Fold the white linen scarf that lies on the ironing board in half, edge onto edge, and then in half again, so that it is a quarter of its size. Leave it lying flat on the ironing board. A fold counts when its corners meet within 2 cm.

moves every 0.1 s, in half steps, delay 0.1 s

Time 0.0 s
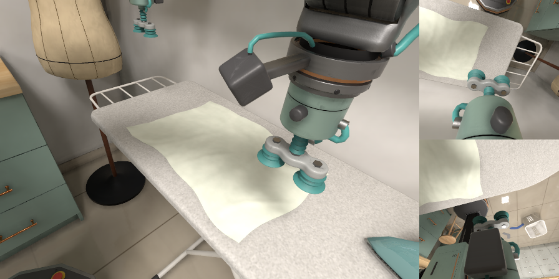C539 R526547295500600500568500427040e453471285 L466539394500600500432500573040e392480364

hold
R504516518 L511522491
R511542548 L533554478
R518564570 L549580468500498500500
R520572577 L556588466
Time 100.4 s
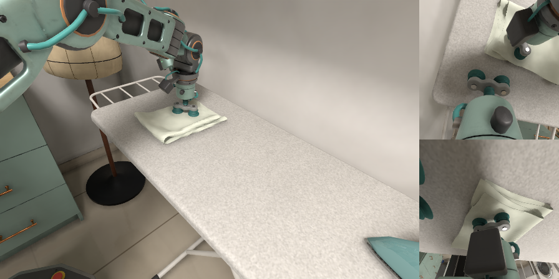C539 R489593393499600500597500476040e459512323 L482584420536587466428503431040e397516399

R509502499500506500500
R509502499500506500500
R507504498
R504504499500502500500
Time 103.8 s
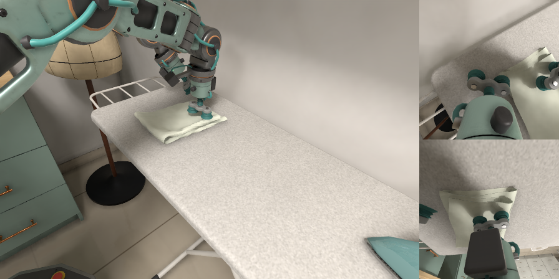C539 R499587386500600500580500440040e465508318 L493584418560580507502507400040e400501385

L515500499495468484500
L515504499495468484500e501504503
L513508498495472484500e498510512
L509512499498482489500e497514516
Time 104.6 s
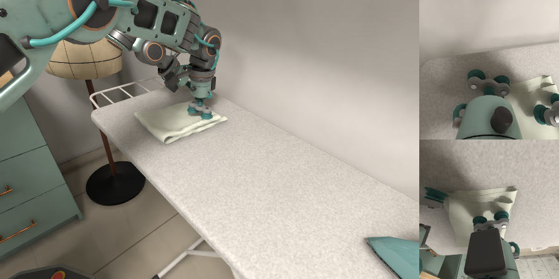C539 R499587386500600500580500440040e465508318 L497589418567571522531500405040e400506389

L504506495e500508506
L505502491e501504503
L505500493
L505500491
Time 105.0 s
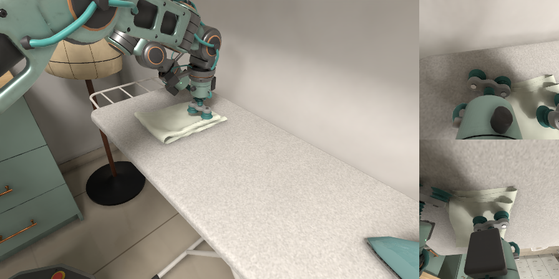C539 R499587386500600500580500440040e465508318 L498590417567571522531501405040e400507389

L505500491
L504500495
hold
hold
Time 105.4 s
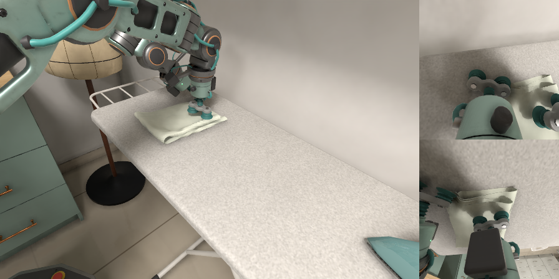C539 R499587386500600500580500440040e465508318 L499590415567571522531501405040e401507389

L502500501
L503500503
L505500504
L505500504
hold
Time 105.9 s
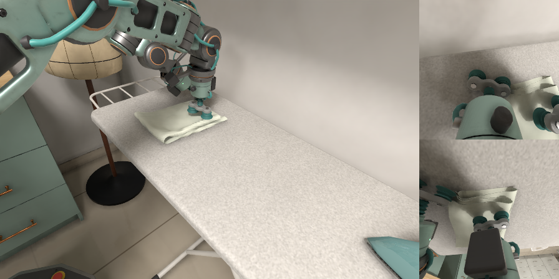C539 R499587386500600500580500440040e465508318 L500590416567571522531501405040e401508389

hold
hold
L500492500
L500482500
L500478500
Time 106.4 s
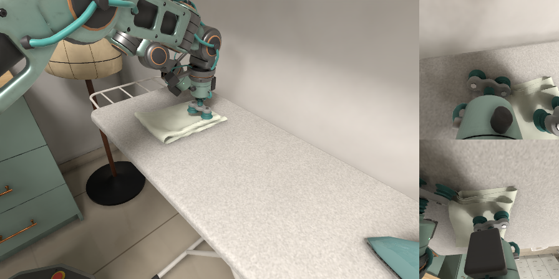C539 R499587386500600500580500440040e465508318 L500589416567571522531501405040e401507389

L498478499
L491486501502512507500
L484492503504524514500
L482498504505530516500
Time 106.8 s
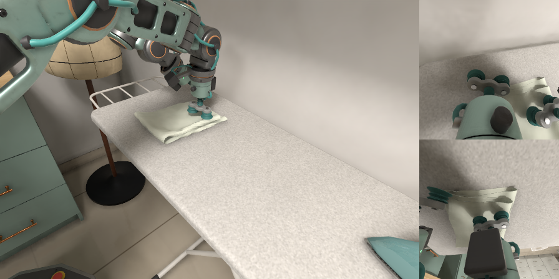C539 R499587386500600500580500440040e465508318 L499585416566573519525502403040e399504389

L482498504505532516500
L482498504505532516500
L482498502503532516500
L482498502502534513500
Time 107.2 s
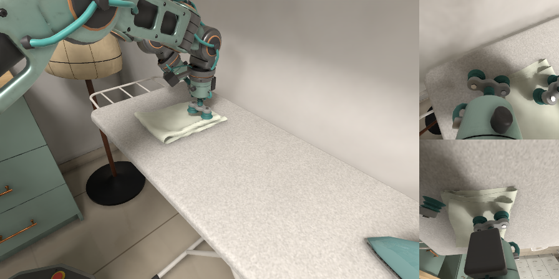C539 R499587386500600500580500440040e465508318 L495585417560580508502508400040e398504390

L482500502502534511500
L482498504502534511500
L480498504501534511500
L482498504499536508500
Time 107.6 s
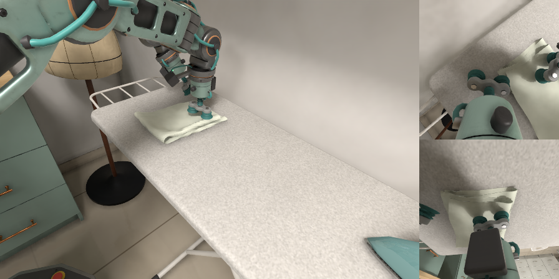C539 R499587386500600500580500440040e465508318 L491584418553584495477508403040e397505393

L482500504500536506500
L482498504500536506500
L482498502498536506500
L482498502496536505500
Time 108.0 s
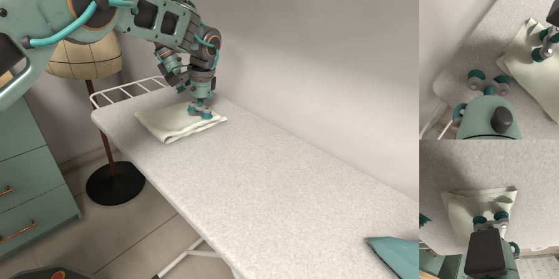C539 R499587386500600500580500440040e465508318 L487584419546587482453507412040e396509396

L482498502497536503500
L482500502496536501500
L482500502496532501500
L489500502496520501500
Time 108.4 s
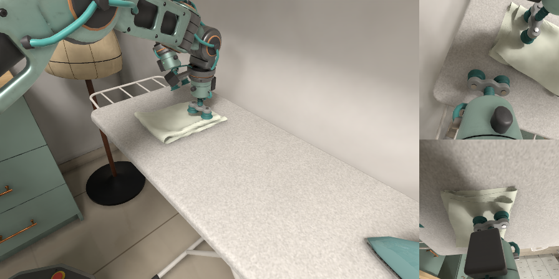C539 R499587386500600500580500440040e465508318 L483584419538587469432504427040e396514399

L496498501
L499498497500502500500
L501500498
L503500499500498500500
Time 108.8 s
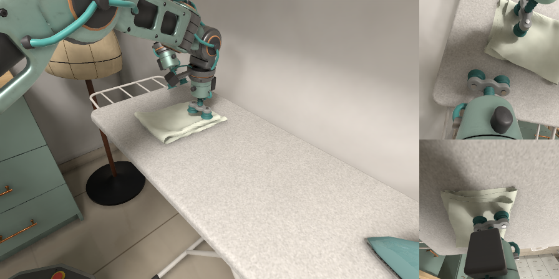C539 R499587386500600500580500440040e465508318 L482584419536587466427503431040e395515400

L506500500502486501500
L511500498504472501500
L514498496504464499500
L516498497503464497500
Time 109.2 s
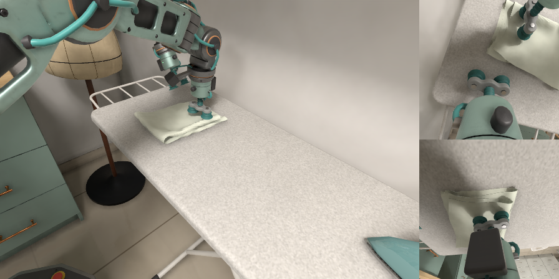C539 R499587386500600500580500440040e465508318 L484584419540587472437504423040e396511398

L515498499503464497500e503474478
L515500499501464496500
L516500497502464494500
L516500497503464492500
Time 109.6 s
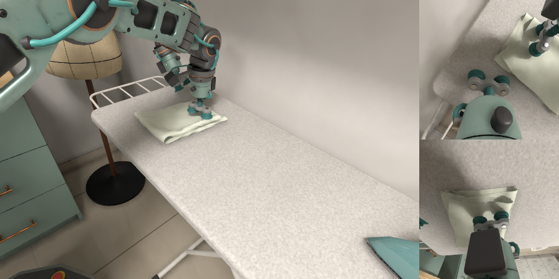C539 R499587386500600500580500440040e465508318 L487584419548587484459506409040e396506394

L516500497501466492500
L516500497499466491500
L516500497499466489500
L515500499499466489500
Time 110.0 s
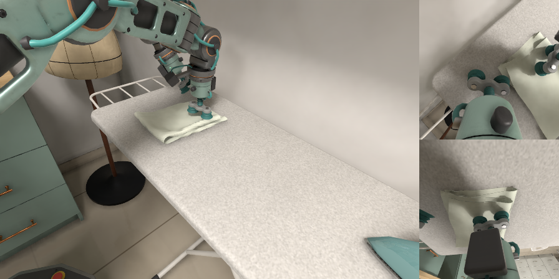C539 R499587386500600500580500440040e465508318 L491584418555584497483508402040e396504392

L516500497498466487500
L516500497496466486500
L516500497496468486500
L515502499497468484500
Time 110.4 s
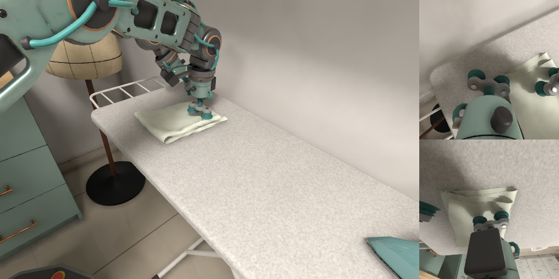C539 R499587386500600500580500440040e465508318 L494584418561578510508506401040e397503390

L515504499495470484500e510502491
L514506496495472484500
L510512497498480489500
L504518499
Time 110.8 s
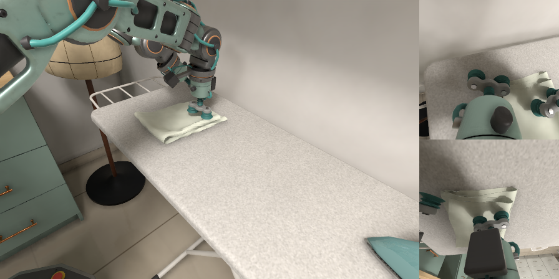C539 R499587386500600500580500440040e465508318 L497585417567571521529501404040e399504389

L502522501
L500522500
L504514499
L510506497
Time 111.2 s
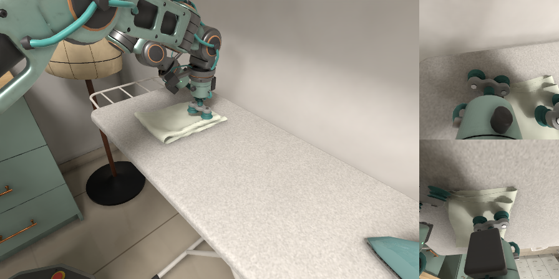C539 R499587386500600500580500440040e465508318 L498590417567571522531501405040e400507389

L512502496
L514502496
L514502496
L514500496e505512504
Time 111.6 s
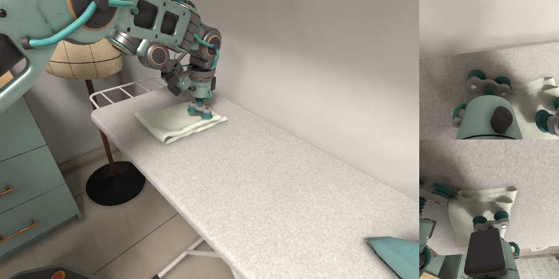C539 R499587386500600500580500440040e465508318 L500590417567571522531501405040e402509389

Le500508506
hold
hold
hold
L500492500
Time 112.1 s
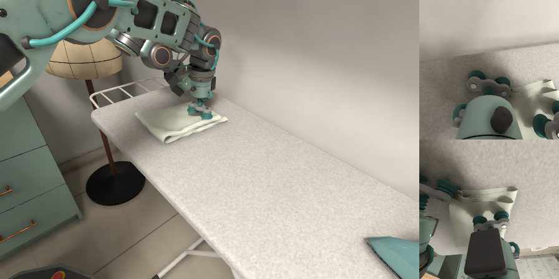C539 R499587386500600500580500440040e465508318 L502590416567571522531501405040e402510389

L500482500
L500476500
L498476499500502500500
L491484501502512507500
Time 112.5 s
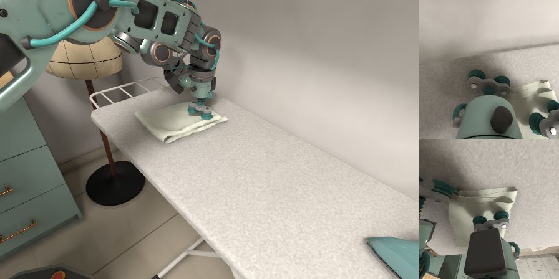C539 R499587386500600500580500440040e465508318 L502587416567571522531501405040e401507389

L484494503504524514500
L482498504505530516500
L480498504505532516500
L478498503505532516500
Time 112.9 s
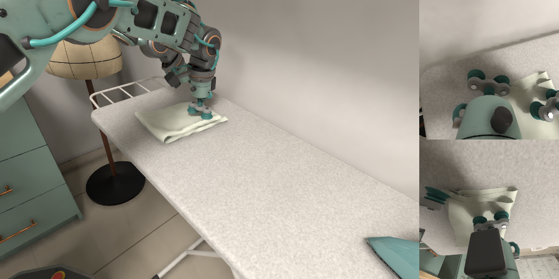C539 R499587386500600500580500440040e465508318 L498585417563576513514505401040e399506390

L480498502504532514500
L480498502502534513500
L480498504502534513500
L480498504502534511500
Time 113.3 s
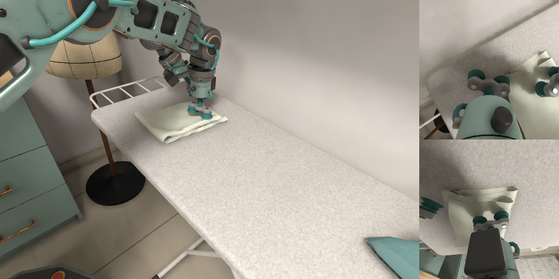C539 R499587386500600500580500440040e465508318 L494585417557582501490508401040e398506392

L480498504501534509500
L480498504499536508500
L480498504499536508500
L480500504498536506500
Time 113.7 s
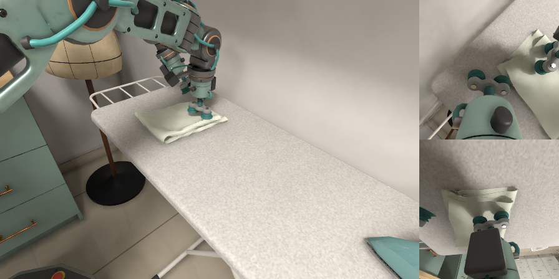C539 R499587386500600500580500440040e465508318 L490584418550586488465508407040e396508394

L478500501498536506500
L478498503496536505500
L480498504497536503500
L480500504496536501500
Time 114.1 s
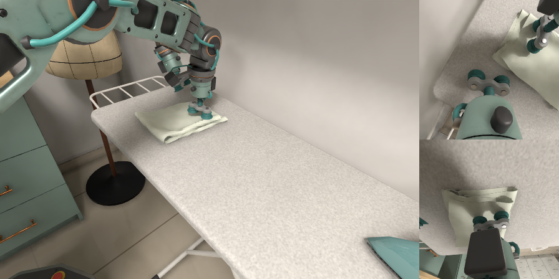C539 R499587386500600500580500440040e465508318 L486584419542587475442505419040e396512398

L480498502496532501500
L487500502497520501500
hold
L501500498500502500500
